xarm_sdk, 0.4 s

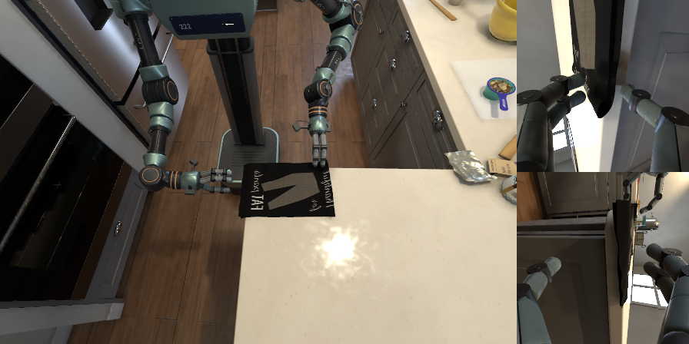R 539 56 897, -8 96 -28, 0 28 96, 99, tips 0 -59 145, 12 57 147, -12 57 147. L 467 353 921, 91 0 -42, -42 0 -91, 40, tips 0 30 146, 12 -28 147, -12 -28 147. Camera 859 242 1586, -47 -11 -88, -6 99 -9
right.set_servo_cartesian([539.5, 56.0, 896.6, 106.3, -1.4, -175.6])
right.set_gripper_position(668)
right.move_thumb(0.0, -58.9, 145.4)
right.move_index(11.5, 57.3, 146.8)
right.move_middle(-11.5, 57.2, 146.9)
left.set_servo_cartesian([467.0, 353.3, 921.1, -115.0, -0.1, -89.8])
left.set_gripper_position(272)
left.move_thumb(0.0, 29.6, 145.9)
left.move_index(11.5, -27.8, 146.5)
left.move_middle(-11.5, -27.9, 146.7)

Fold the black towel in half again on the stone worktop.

right.set_servo_cartesian([519.6, 57.5, 905.8, 101.4, -4.0, -171.7])
right.set_gripper_position(500)
right.move_thumb(0.0, -48.7, 145.6)
right.move_index(11.5, 39.7, 146.9)
right.move_middle(-11.5, 40.3, 147.1)
left.set_servo_cartesian([467.3, 353.4, 921.0, -115.1, -0.1, -89.7])
left.move_index(11.5, -28.0, 146.9)
left.move_middle(-11.5, -27.8, 146.8)
